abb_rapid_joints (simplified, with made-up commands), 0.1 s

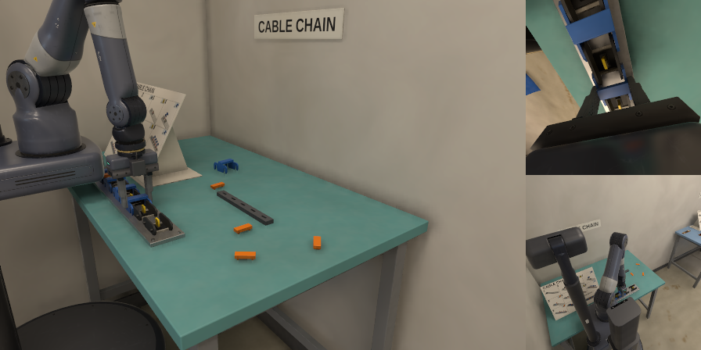R joints 56 44 127 1 8 -147, 201 -209 35, 0 0 -100, 100 0 0, 51. Torso joints 537. Base. Camera -75 -1103 414, 57 75 -33, 80 -60 1
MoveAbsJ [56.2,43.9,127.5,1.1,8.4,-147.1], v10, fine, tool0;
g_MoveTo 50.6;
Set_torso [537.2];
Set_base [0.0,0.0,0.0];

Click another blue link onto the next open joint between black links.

MoveAbsJ [56.3,43.1,127.8,1.4,9.2,-147.4], v40, fine, tool0;
g_MoveTo 41.0;
